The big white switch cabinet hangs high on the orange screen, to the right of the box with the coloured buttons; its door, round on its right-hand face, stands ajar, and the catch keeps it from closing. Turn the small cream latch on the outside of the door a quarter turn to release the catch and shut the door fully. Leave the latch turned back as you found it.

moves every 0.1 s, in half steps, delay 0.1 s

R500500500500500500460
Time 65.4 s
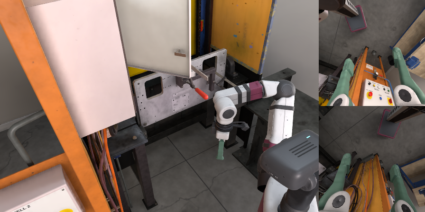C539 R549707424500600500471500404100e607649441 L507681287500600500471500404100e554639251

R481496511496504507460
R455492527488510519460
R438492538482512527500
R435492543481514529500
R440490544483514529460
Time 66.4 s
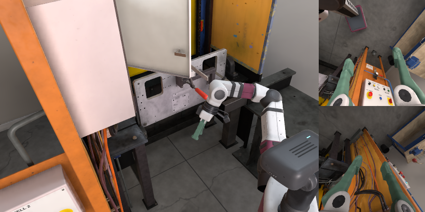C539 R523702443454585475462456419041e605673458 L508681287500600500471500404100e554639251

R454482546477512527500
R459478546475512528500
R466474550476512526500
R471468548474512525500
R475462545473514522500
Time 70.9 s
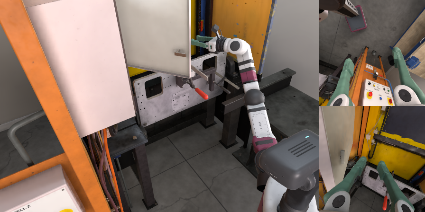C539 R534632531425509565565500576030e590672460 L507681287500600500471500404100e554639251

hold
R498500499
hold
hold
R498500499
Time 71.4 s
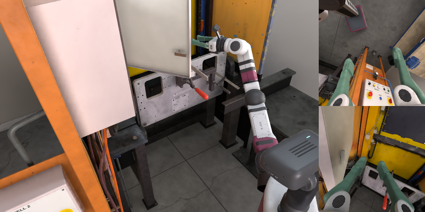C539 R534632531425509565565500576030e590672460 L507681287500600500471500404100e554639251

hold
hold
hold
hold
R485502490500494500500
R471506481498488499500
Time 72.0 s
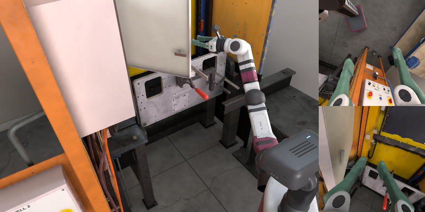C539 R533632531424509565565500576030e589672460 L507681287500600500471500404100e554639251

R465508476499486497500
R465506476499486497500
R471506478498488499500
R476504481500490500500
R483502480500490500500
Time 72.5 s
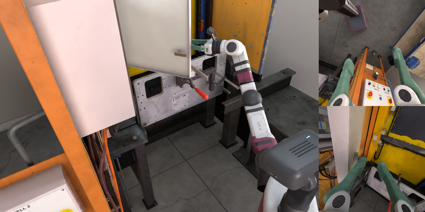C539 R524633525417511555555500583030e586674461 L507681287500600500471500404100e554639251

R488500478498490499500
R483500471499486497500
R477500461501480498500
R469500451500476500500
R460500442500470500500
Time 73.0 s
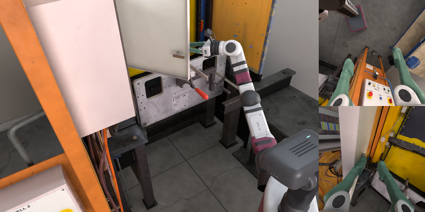C539 R520634518411512544545500589030e585674461 L508681287500600500471500404100e554639251

R453500434500466500500
R449502429499464502500
R444504429501464503500
R441504430502464505500
R439504431501464507500
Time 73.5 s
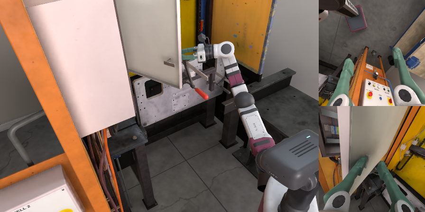C539 R505634498401510511511500599030e575676460 L508681287500600500471500404100e554639251

R436504432500464509500
R433504433499464511500
R430506435499466511500
R433506442497470510500
R439506447497476510500
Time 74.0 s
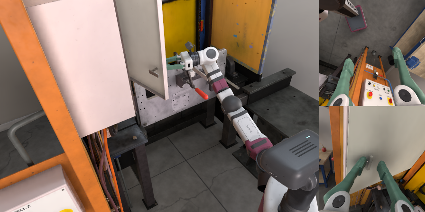C539 R489636482402502480480500598030e563678458 L508681287500600500471500404100e554639251

R448504456497480510500
R456504467498484508500
R466502474496488507500
R476502481497492505500
R486502488
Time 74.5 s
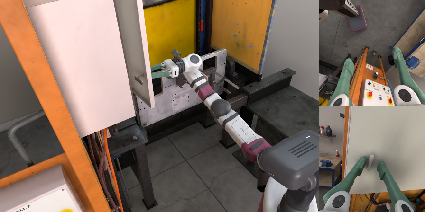C539 R474637470408493462462500593030e552677452 L507681287500600500471500404100e554639251

R494502495499498502500
hold
hold
hold
hold
hold
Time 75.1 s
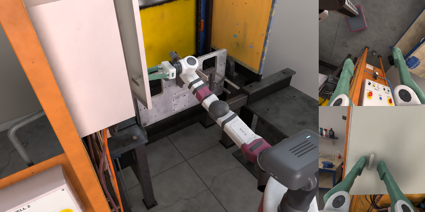C539 R472637469409491460460500592030e550677451 L507681287500600500471500404100e554639251

R502498501
hold
hold
hold
R502498496500502500486
R502496492
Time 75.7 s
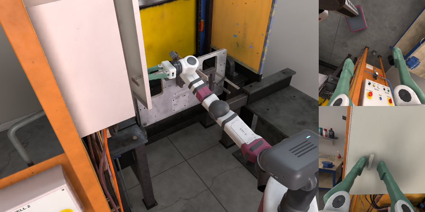C539 R473637469408492461461500592030e550676451 L507681287500600500471500404100e554639251

R497496492
R496498496
R496500498
hold
hold
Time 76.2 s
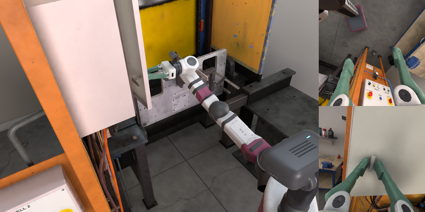C539 R472636468408492461461500592016e550678451 L507681287500600500471500404100e554639251

R500500500500500500484
hold
hold
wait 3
R500500500
hold
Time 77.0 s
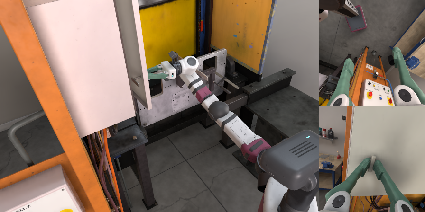C539 R472636468408492461461500592010e550678451 L507681287500600500471500404100e554639251

hold
hold
R500500500522502509500
R500500500559504525500
R500500500584508534500
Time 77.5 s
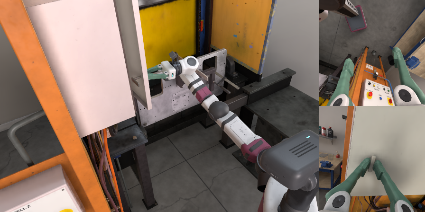C539 R472636468408491461462493592009e550678451 L507681287500600500471500404100e554639251

R500500500591510537500
R500500500595510539500
R500500500595512539500
R500500500593512538500
R500500500595510539500
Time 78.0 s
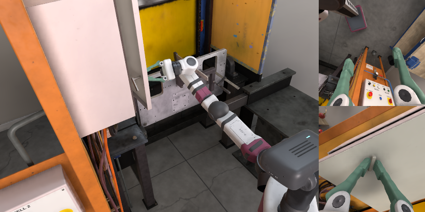C539 R472636467409491461489411545009e550678451 L507681287500600500471500404100e554639251

R496500496572510530500
R484500487536510514500
R471500481510508503500
R467500477500508500500
R470500480500508500500
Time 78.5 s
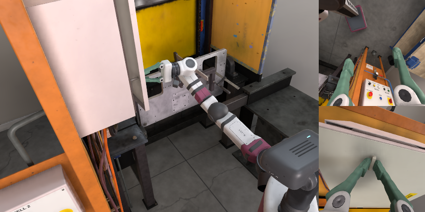C539 R468636465407492465507400504009e548681451 L508681287500600500471500404100e554639251

R476500486500504500500
R487500491500502500500
R491500495
R493500496500500500500
R493500496
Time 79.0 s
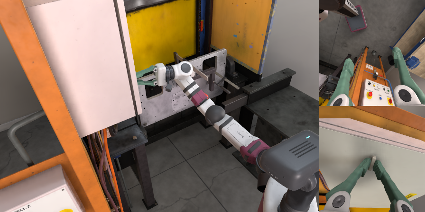C539 R463636462405492469507400504009e546683450 L507681287500600500471500404100e554639251

R491500495500502500500
hold
hold
hold
R491500495457498487500
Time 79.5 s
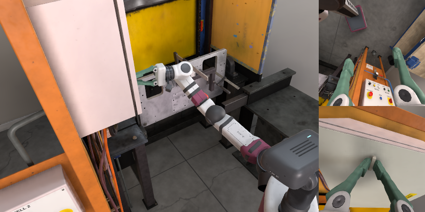C539 R463636462405492469507400504009e546683450 L508681287500600500470500404100e554639251

R493500496415494473500
R491500495403492471500
R491500495401492470500
R491500495401490470500
R493500496401490470500
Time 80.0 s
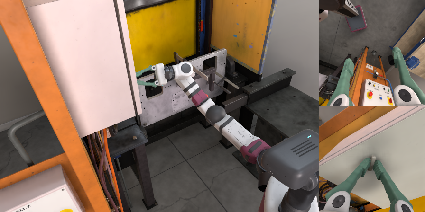C539 R463636462405493471483432572009e546683450 L508681287499600500471500404100e554639251

R491500495400490472500
R491500495408490474500
R491500495443494484500
R491500495478498495500
hold
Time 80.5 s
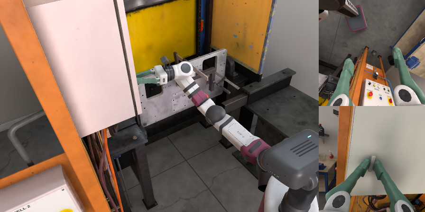C539 R463636462405492470470500595009e546683450 L508681287500600500471500404100e554639251

hold
R494500495497500501540
R496500496497500501540
R496500496498498499540
R499500497498500499540
R511502501498500499540
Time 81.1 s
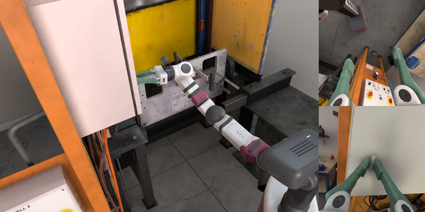C539 R463636461405492470470500595012e546683450 L508681287500600500471500404100e554639251

R524502505497500501540
R546504515499500502536
R567506523
R580506527
R583506526
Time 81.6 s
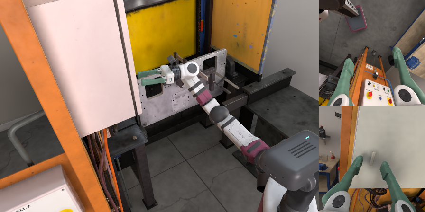C539 R472638464405491470470501595051e554688455 L507681286500600500471500404100e554639251

R576506523
R564504519
R546504512
R529504508
R515502505
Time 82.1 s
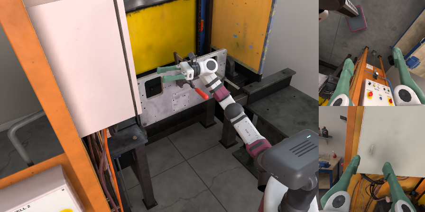C539 R492639470405491470470501595060e571691462 L508681287500600500470500404100e554639251

hold
hold
hold
hold
hold
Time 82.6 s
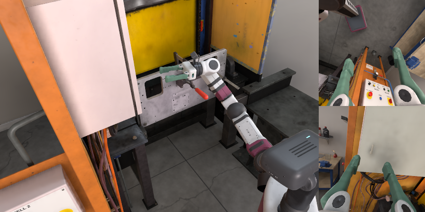C539 R493639471405491470470501595060e573691463 L507681287500600500471500404100e554639251

hold
hold
hold
hold
hold
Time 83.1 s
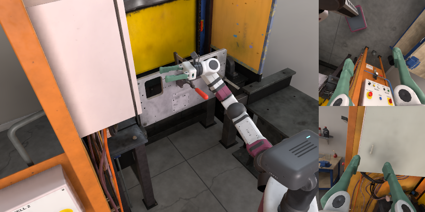C539 R493639471405491470470501595060e573691462 L507681287500600500471500404100e554639251

hold
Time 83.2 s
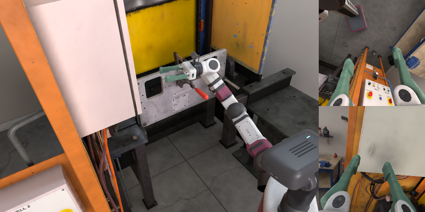C539 R493639471405491470470501595060e573691462 L507681287500600500471500404100e554639251

hold
hold
hold
hold
hold
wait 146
done
